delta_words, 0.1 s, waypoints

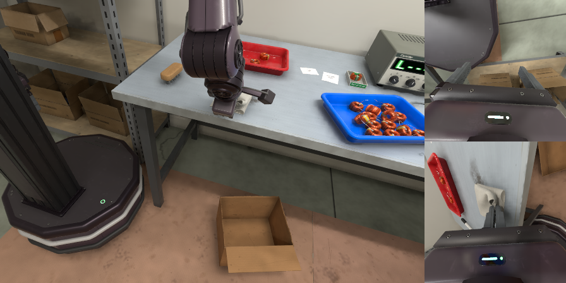R 74 347 520, 18 73 66, -19 68 -70, 2. L -709 579 777, 3 100 9, -87 -2 49, 110. Camera 1073, 5 69 72, 100 -7 0

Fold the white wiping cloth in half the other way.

R left 1 near 1 tipaway 0 open 14 L away 1 tipaway 0
